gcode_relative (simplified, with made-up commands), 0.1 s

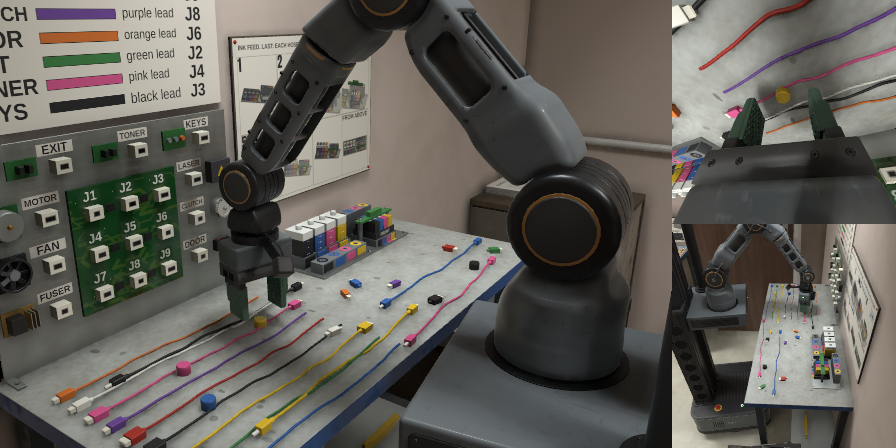R 489 -34 890, 0 0 -100, 42 91 0, 56. Base. Camera 4 690 1301, 42 -85 -32, -90 -44 0

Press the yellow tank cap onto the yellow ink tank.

G4 P0
